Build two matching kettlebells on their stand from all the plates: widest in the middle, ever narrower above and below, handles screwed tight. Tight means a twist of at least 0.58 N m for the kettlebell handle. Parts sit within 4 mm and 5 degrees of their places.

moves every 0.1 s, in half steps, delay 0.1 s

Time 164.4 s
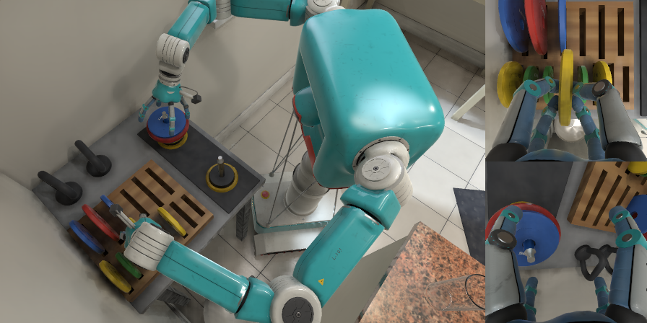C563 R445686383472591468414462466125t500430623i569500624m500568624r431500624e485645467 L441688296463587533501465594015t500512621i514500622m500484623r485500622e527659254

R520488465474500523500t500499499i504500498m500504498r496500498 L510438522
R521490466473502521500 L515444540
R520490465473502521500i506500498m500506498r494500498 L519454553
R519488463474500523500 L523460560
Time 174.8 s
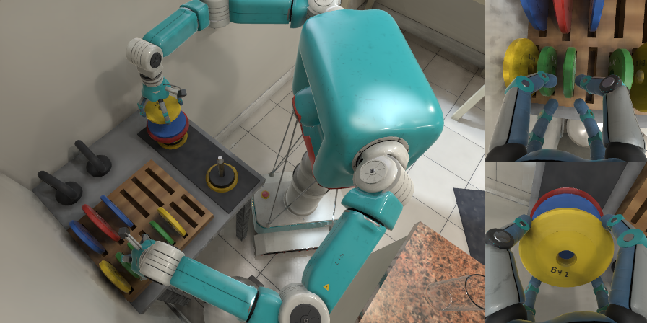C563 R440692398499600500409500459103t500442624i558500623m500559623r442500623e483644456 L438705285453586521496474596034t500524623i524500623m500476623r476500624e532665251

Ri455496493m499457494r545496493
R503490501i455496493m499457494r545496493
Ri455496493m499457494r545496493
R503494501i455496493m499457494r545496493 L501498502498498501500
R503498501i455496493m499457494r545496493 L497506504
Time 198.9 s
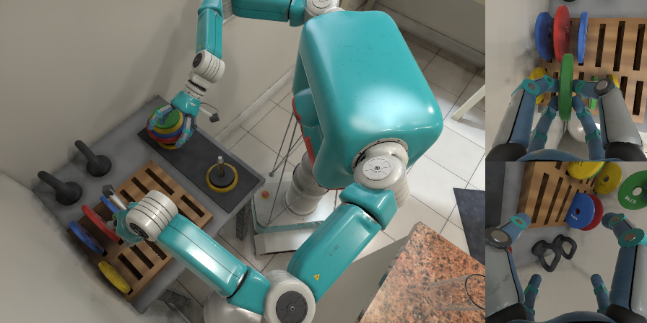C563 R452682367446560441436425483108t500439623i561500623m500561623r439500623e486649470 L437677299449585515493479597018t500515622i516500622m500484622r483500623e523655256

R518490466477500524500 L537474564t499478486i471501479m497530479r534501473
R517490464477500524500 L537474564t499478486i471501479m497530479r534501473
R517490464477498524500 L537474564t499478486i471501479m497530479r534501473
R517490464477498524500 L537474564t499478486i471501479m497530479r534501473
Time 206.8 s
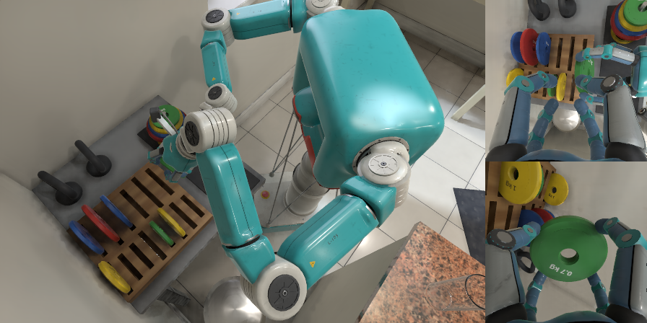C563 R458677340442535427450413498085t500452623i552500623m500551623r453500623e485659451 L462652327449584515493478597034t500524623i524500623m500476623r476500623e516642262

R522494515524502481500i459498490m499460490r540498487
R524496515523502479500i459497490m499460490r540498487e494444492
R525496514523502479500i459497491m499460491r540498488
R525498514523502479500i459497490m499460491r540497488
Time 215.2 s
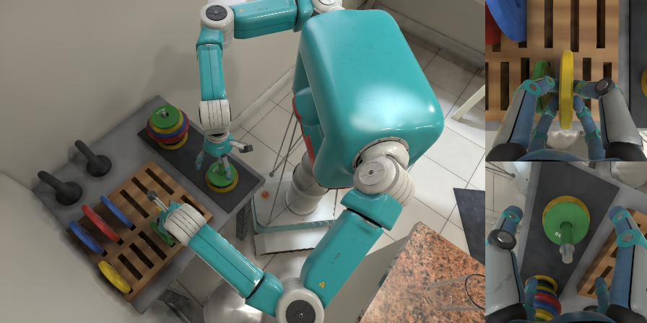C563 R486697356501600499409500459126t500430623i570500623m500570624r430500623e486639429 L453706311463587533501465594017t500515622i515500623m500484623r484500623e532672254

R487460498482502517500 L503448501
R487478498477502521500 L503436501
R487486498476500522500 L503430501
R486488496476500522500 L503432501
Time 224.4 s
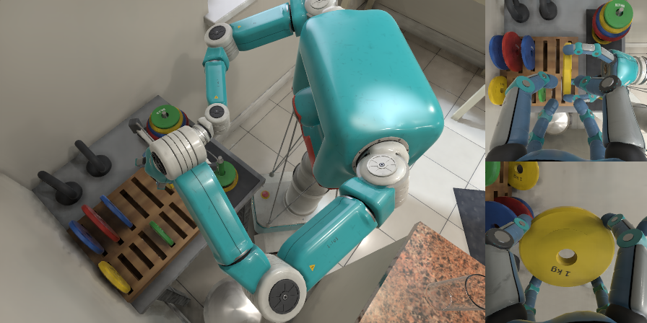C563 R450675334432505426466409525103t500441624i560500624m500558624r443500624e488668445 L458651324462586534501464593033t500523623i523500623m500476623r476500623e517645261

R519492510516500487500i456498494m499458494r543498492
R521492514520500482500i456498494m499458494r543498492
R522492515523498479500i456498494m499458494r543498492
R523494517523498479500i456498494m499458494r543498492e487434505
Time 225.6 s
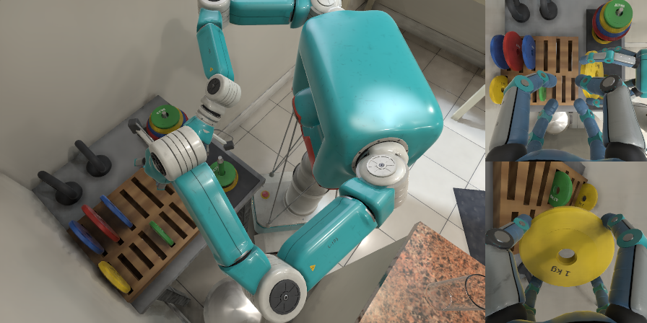C563 R463678344448563443431429485103t500441624i560500624m500558624r443500624e483637445 L457651324463586534501464593035t500524623i524500623m500476623r476500623e517645261

R529502516523500479500i456497494m498458494r543497492 L459542483503498505500
R528500514521498480500i456496494m498458494r543497492 L456546481503498505500
R529502516523498479500i456496494m498458494r543496492 L455548479501498506500
R531502515524500481500i456496494m498458494r543496492 L455546479502498508500
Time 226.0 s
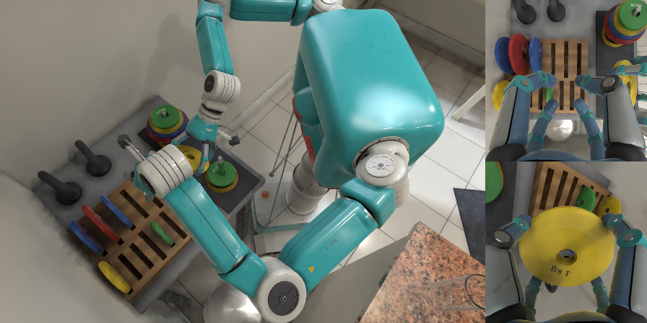C563 R469680347460580455421445474103t500441624i560500624m500558624r443500624e484631442 L448660320460585534501463593035t500524623i524500623m500476623r476500623e518650261

R531502515524500481500i456496494m498458494r543496492 L455548479504498507500
R533504514523500479500i456496494m498458494r543496492 L454548477503500505500
R533506514523500479500i456496494m498458494r543496492 L453548480501500506500
R534504513521500480500i456496494m498458494r543496492e506490477 L453548480502498508500
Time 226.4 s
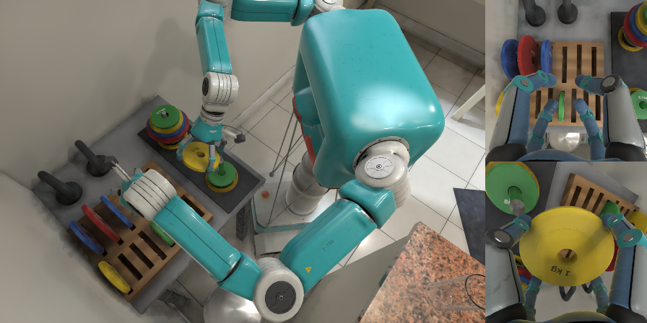C563 R475683351473592470414464465103t500441624i560500624m500558624r443500624e485629438 L438672315456582536502461592035t500524623i524500623m500476623r476500623e518656262

R534504513523500479500i456496494m498458494r543496492 L454550482502498508500
R534506513523500479500i456496494m498458494r543496492 L456552485501498506500
R530506513522500481500i457496494m498458494r543496492 L460550492501498506500
R527506513520500482500i457496494m498458494r543496492 L466550500
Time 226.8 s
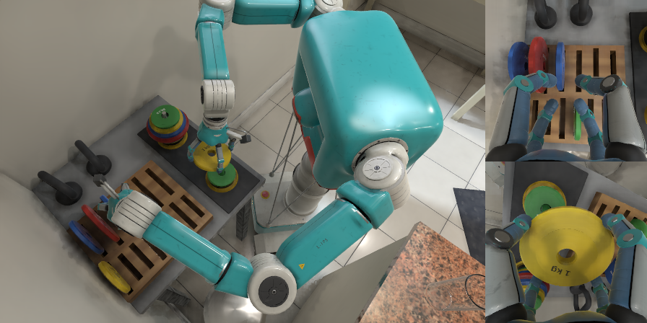C563 R482686354489598487410484460103t500441624i560500624m500558624r443500624e486629433 L427683311452580536503460592035t500524623i524500623m500476623r476500623e516661265

R521506509516500487500i457496494m498458494r543496492 L471548509
R515508508511500492500i457496494m498458494r544496492 L474548516
R510510506506500494500t500530497i457496494m498458494r544496492 L481540515
R508512502i457496494m498458494r544496492 L490526510
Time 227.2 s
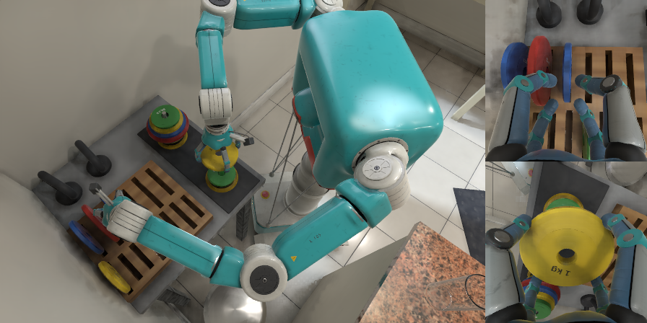C563 R486689356499600499409499459103t500442624i560500624m500558624r443500624e487630428 L419695313450579536503460592035t500524623i524500623m500476623r476500623e514665271

R504508500i457496494m497458494r544496492 L497512506
Ri457496494m497458494r544496492
Rt500530498i457496495m497458495r544496492
Ri457496495m497458495r544496492
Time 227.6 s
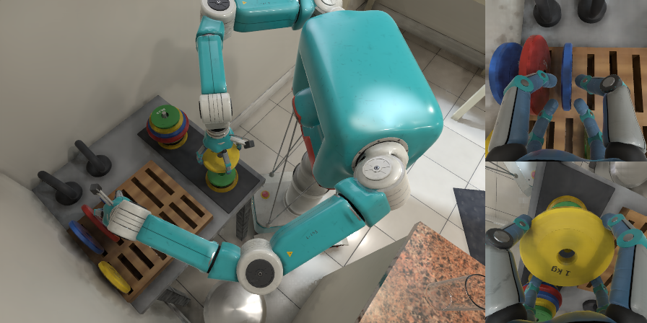C563 R487693356500600500409500459103t500442624i560500624m500558624r443500624e487633428 L418699314450579536503460592035t500524623i524500623m500476623r476500623e513667274

Ri457496495m497458495r544496492 L502496499
Ri457495495m497458495r544496492
Ri457495495m497458495r544496492
R500494500i457495495m497458495r544496492 L501498502
R500498500501500502500i457495495m497458495r544496492 L497502504502500499500
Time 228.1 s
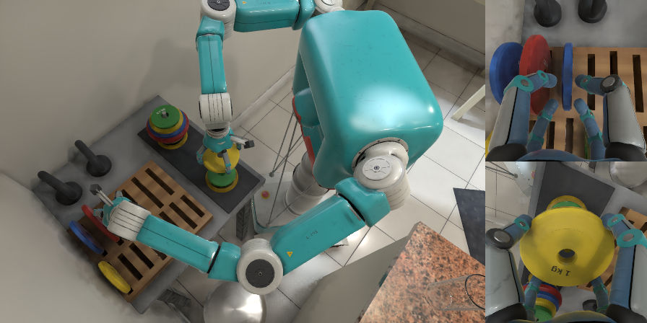C563 R487693356500600500409500459103t500442624i560500624m500559624r443500624e487633428 L417699314450579536503460592035t500524623i524500623m500476623r476500623e513667274

R500506500i457495495m497458495r544496492 L495508507
R500514500i457495495m497458495r544496492 L491512509
R501520502i457495495m497459495r544495492 L491514509
R503522501i457495495m497459495r544495492 L491516509
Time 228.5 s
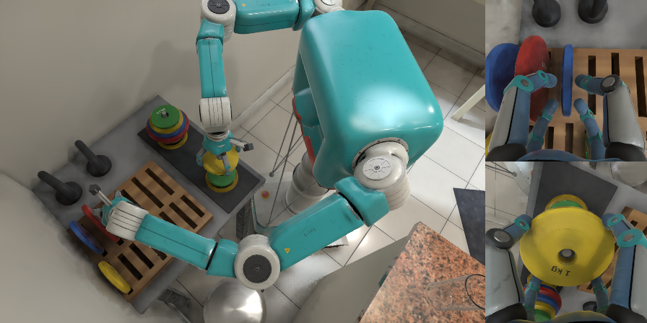C563 R486697356499600500409500459103t500442624i560500624m500559624r443500624e487634428 L416702315451579537503459591035t500524623i524500623m500476623r476500623e512667276

R504522500i457495495m497459495r544495492 L490516510
R502522499500500500500i457495495m497459495r544495492 L490516510
R502528499i457495495m497459495r544495492 L492514511
R503536501i457495495m497459495r544495492 L493512508
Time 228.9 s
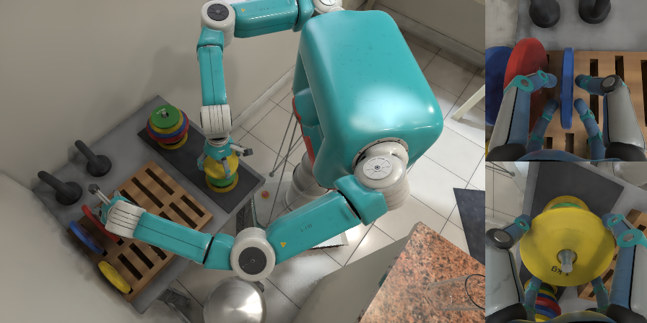C563 R486704356500600501409500459103t500442624i560500624m500559624r443500624e486638427 L413707317451579537503459591035t500524623i524500623m500476623r476500623e510668280

R503534501i457495495m497459495r544495492e501516497 L497506506
R503530501i457495495m497459495r544495492
R502520499i457495495m497459495r544495492
R503512501i457495495m497459495r544495492
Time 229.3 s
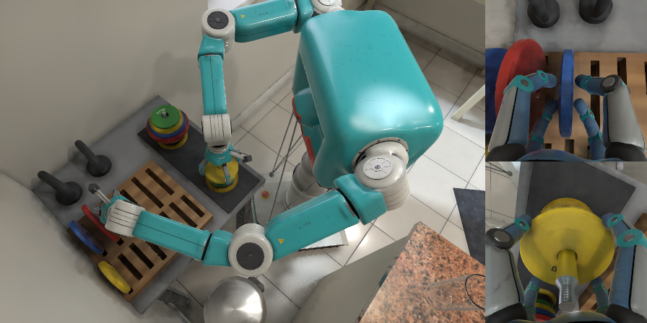C563 R487713356500600501409500459103t500442624i560500624m500559624r443500624e487643426 L412708318451579537503459591035t500524623i524500623m500476623r476500623e509668283

R503502501i457495495m497459495r544495492
Ri457495495m497459495r544495492
Ri457495495m497459495r544495492
Ri457495495m497459495r544495492
Ri457495495m497459495r544495492
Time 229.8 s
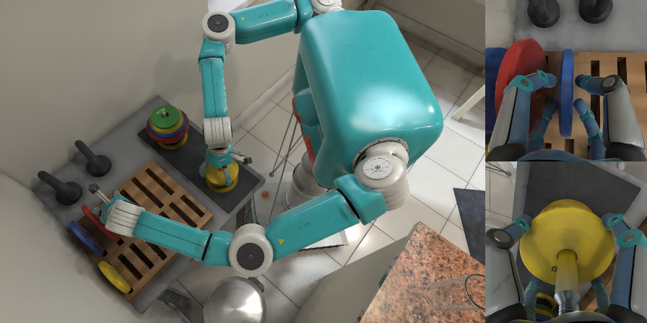C563 R487715356500600501409500459103t500442624i560500624m500559624r443500624e487645426 L412708318451579537503459591035t500524623i524500623m500476623r476500623e509668282

Rt500516501i478497501m498479501r523497500 Lt500495500i496500500m500504500r506500500
Rt500499500i500500501m500500501r500500501
Rt500499500i501500500m500501500r499500500 Lt500495500i496500500m500504500r506500500
Rt500498500i502500500m500502500r498500500 Lt500495500i496500500m500504500r501500499
Rt500492500i507500500m500507500r494500500 Lt500495500i496500500m500504500
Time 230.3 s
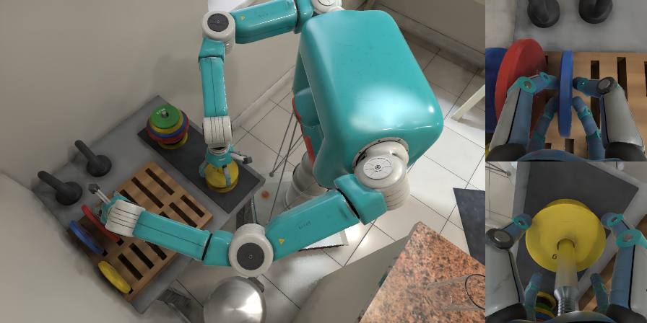C563 R487714356500600500409500459105t500441624i561500624m500559624r442500624e487644426 L412708318451579537503459591026t500519623i521500623m500480623r481500624e509668282

Rt500487499i516500497m500516497r485500498 Lt500497500i496500500m500504500
Rt500484496i517500495m500517495r482500496 Lt500501500i495500500m500499500
Ri510500496m500511496 Lt500493497i493500497m500508497r508500497
Lt500483491i480500488m500521488r521500489
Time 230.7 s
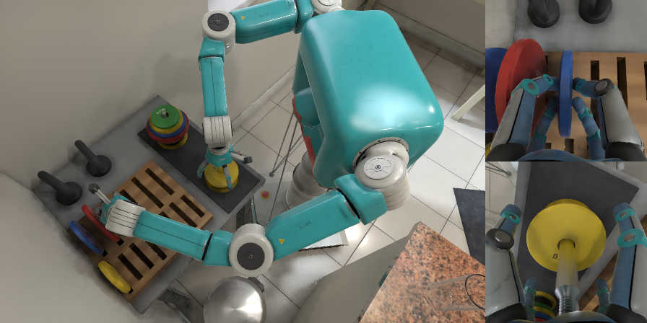C563 R487714356500600500409500459126t500425622i576500621m500575621r426500622e487644426 L412708318451579537503459591023t500518624i518500624m500481623r481500623e509668282

Lt500475484i470500478m500532478r531500479
Lt500475483i469500477m500532477r531500478
hold
Lt500477484
hold
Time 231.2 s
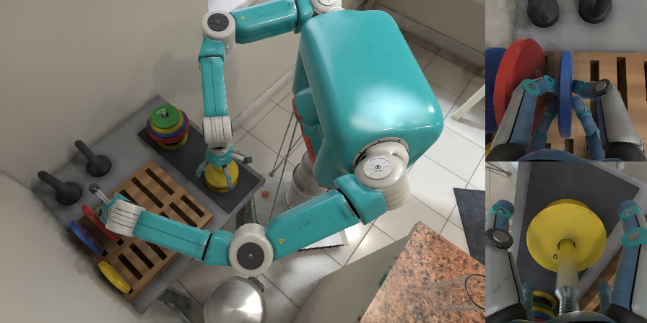C563 R487714356500600500409500459126t500422620i578500620m500578620r422500620e487644426 L412709318451579537503459591017t500514622i515500622m500484622r484500622e509668283

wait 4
R500498500
hold
hold
hold
R502488499 L502488499
R502476499 L502480499
R502456499 L500470500
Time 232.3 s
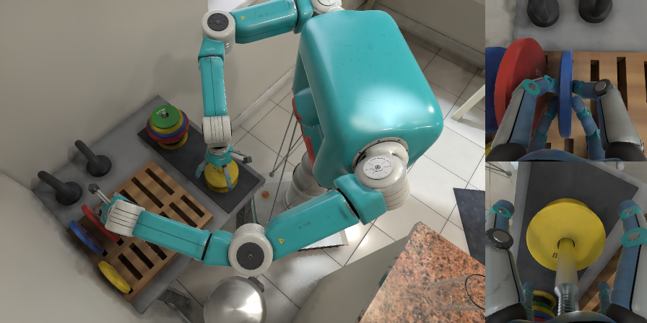C563 R486713356500600500409500459126t500422620i578500620m500578620r422500620e487644426 L412708318451579537502459591017t500514622i515500622m500484622r484500622e509668283

R503438501 L501462502
R505418502 L502454504
R505406502e502444504 L504450500
R500400500 L504450498
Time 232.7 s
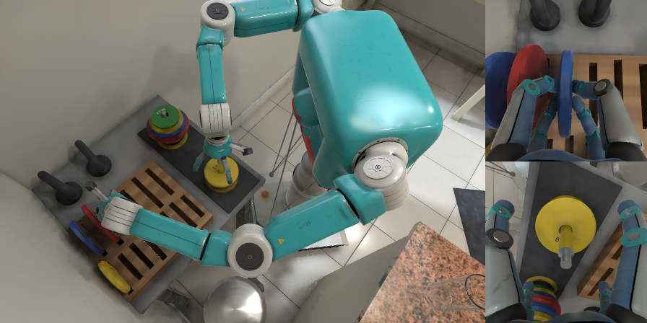C563 R486699356500600500409500459126t500422620i578500620m500578620r422500620e486638427 L412704318451579536503460591017t500514622i515500622m500484622r484500622e508666282

R499404498 L504450500e497492499
R495428498492500506500 L505444502501500502500
R489456497485500515500 L504434503
R489476497479500520500 L503424501
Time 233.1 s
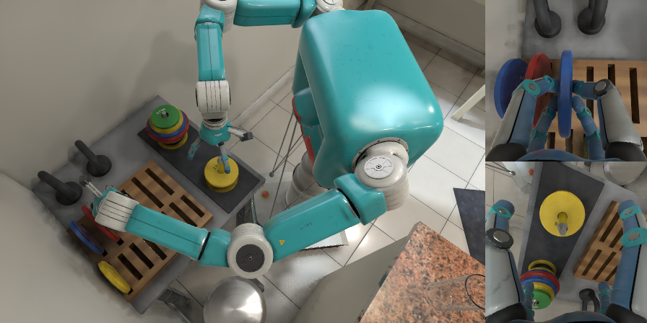C563 R485682355496600496409495459126t500422620i578500620m500578620r422500620e487627429 L412694318451579537503459591017t500514622i515500622m500484622r484500622e508664281

R491486496476500522500 L504426500
R489492497475500520500 L504426500
R487494498475500520500 L505428502
R487494498476500522500 L510426502
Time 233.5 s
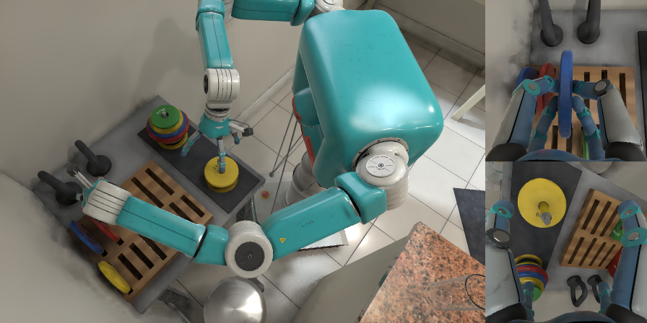C563 R481679354481596479411474462126t500422620i578500620m500578620r422500620e486625436 L412681318451579537503459591017t500514622i515500622m500484622r484500622e506657281

R488496495476500522500 L517428502
R487496493476502522500 L533438507
R486496496476502522500 L551452516
R486496496476500522500e496512527 L567470519
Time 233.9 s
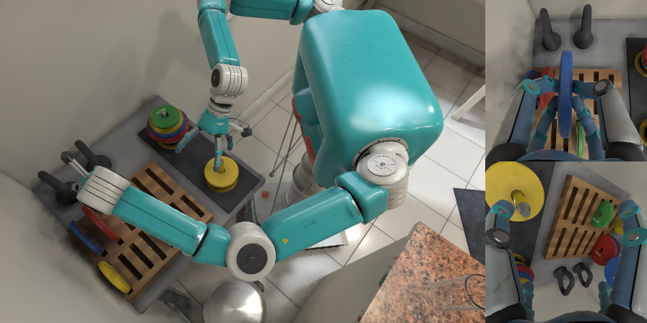C563 R477679352466586462417454469126t500422620i578500620m500578620r422500620e485626442 L416669320451579537503459591017t500514622i515500622m500484622r484500622e506651279

R486494494476500522500 L574480519
R486494494476500522500 L575484521
R486496494474500523500 L574484524
R486496496474500523500 L574484524
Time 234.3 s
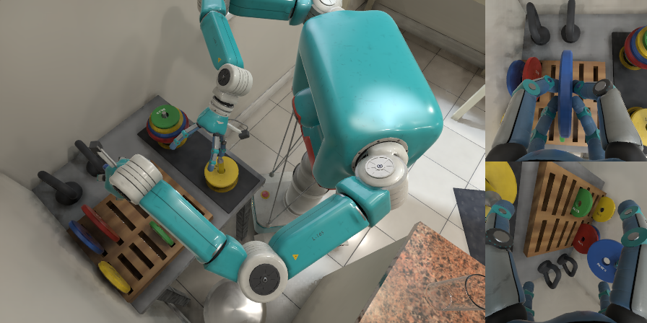C563 R473678351453571448426436480126t500422620i578500620m500578620r422500620e484630448 L431667324451579537503459591017t500514622i515500622m500484622r484500622e512654270

R486496494476500522500 L575484521
R484496495476500522500 L572484520
R484496495476500522500 L564486518
R484496495474500523500 L548486513
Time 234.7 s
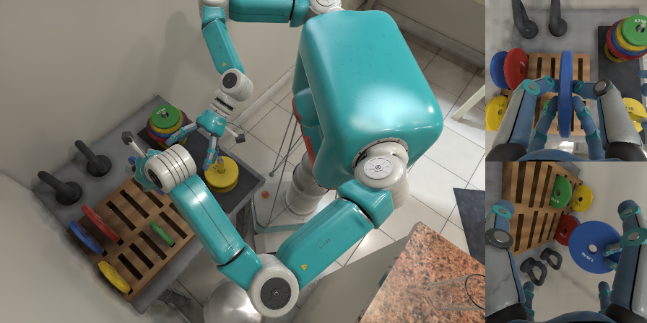C563 R469678349443552436437422493126t500422620i578500620m500578620r422500620e483639452 L446666329451579537503459591017t500514622i515500622m500484622r484500622e517656264

R486496494474500523500e505554513 L530488509t500478486i470501478m499531477r531501478
R486496494476500522500 L515488503e503506501
R485496492476500522500
R485498492476500522500 L504492500
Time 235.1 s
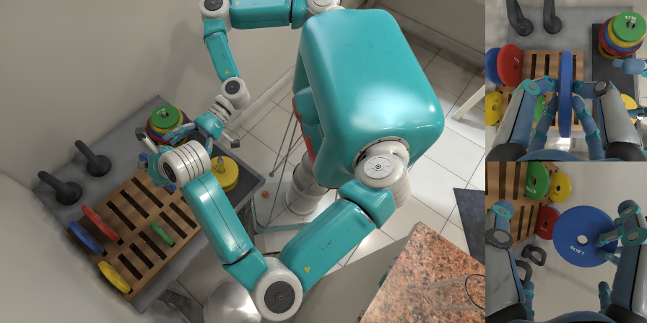C563 R464677347437529428450414509126t500422620i578500620m500578620r422500620e484651455 L451665331451579537503459591017t500514622i515500622m500484622r484500622e518657262

R484494495476500522500
R487494498479500520500
R492496498482500517500
R495496496488500511500e508530498
